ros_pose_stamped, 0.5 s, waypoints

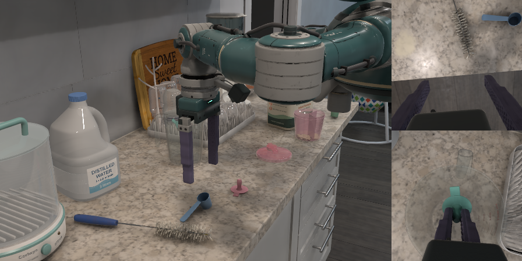R 543 -58 120, 51 8 -86, 19 -98 2, 11. L 268 323 193, 0 0 -100, 0 -100 0, 80. Camera -91 930 520, 49 -80 -34, -86 -51 -3
right_pose: {position: {x: 0.5428, y: -0.0585, z: 0.1197}, orientation: {x: -0.959, y: -0.095, z: -0.268, w: 0.017}}
right_gripper: {position: 0.0112}
left_pose: {position: {x: 0.2685, y: 0.3228, z: 0.1930}, orientation: {x: -1.000, y: 0.000, z: 0.000, w: 0.000}}
left_gripper: {position: 0.0800}

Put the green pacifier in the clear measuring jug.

right_pose: {position: {x: 0.5473, y: -0.0581, z: 0.1117}, orientation: {x: -0.958, y: -0.094, z: -0.271, w: 0.018}}
right_gripper: {position: 0.0362}
left_pose: {position: {x: 0.2685, y: 0.3229, z: 0.1932}, orientation: {x: -1.000, y: 0.000, z: 0.000, w: 0.000}}
